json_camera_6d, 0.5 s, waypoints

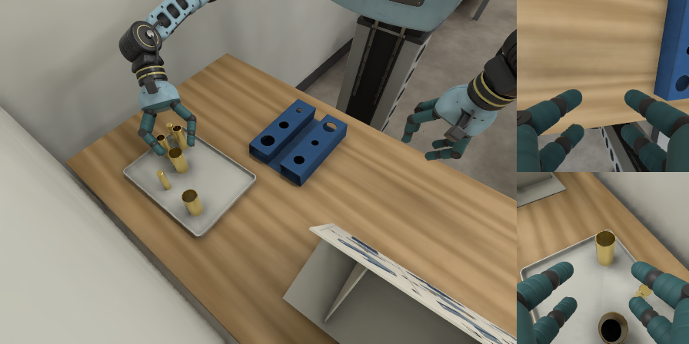R -180 -59 617, 30 95 11, -94 31 -16, 50, tips 19 -33 131, 19 33 131, -19 33 130, -19 -33 131. L 325 -62 557, -17 41 90, -75 -64 15, 36, tips 19 27 132, 19 -26 131, -19 -26 131, -19 26 132. Base. Camera 594, -3 -56 -83
{"right": {"position": [-0.180, -0.059, 0.617], "rotation": [0.183, 0.056, -0.981, -0.938, 0.310, -0.157], "gripper": 0.050, "thumb": [0.019, -0.033, 0.131], "index": [0.019, 0.033, 0.131], "middle": [-0.019, 0.033, 0.130], "ring": [-0.019, -0.033, 0.131]}, "left": {"position": [0.325, -0.062, 0.557], "rotation": [-0.640, 0.647, -0.414, -0.750, -0.644, 0.154], "gripper": 0.036, "thumb": [0.019, 0.027, 0.132], "index": [0.019, -0.026, 0.131], "middle": [-0.019, -0.026, 0.131], "ring": [-0.019, 0.026, 0.132]}, "base": [0.000, 0.000, 0.000]}

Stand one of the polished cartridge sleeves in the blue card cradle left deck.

{"right": {"position": [-0.181, -0.048, 0.629], "rotation": [0.189, 0.040, -0.981, -0.938, 0.302, -0.169], "gripper": 0.051, "thumb": [0.019, -0.034, 0.131], "index": [0.019, 0.034, 0.130], "middle": [-0.019, 0.034, 0.131], "ring": [-0.019, -0.034, 0.131]}, "left": {"position": [0.326, -0.063, 0.557], "rotation": [-0.640, 0.648, -0.413, -0.750, -0.643, 0.154], "gripper": 0.036, "thumb": [0.019, 0.027, 0.132], "index": [0.019, -0.026, 0.131], "middle": [-0.019, -0.026, 0.131], "ring": [-0.019, 0.026, 0.132]}, "base": [0.000, 0.000, 0.000]}
